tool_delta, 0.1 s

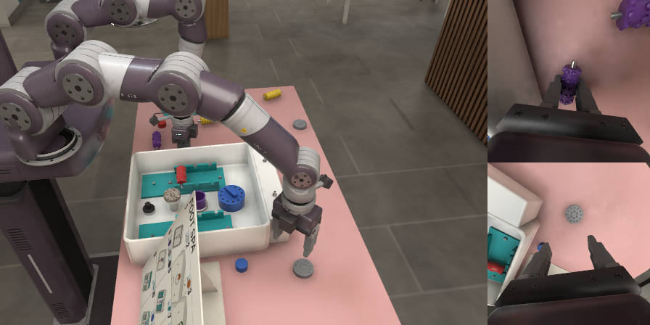R 113 723 559, 0 100 0, 79 0 -61, 70. L -194 840 1000, -2 99 -12, 12 12 98, 31. Base. Camera 1637, 0 66 75, 100 0 0

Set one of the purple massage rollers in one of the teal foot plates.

R500500500500500500500 L500500500500500500495 B500500500
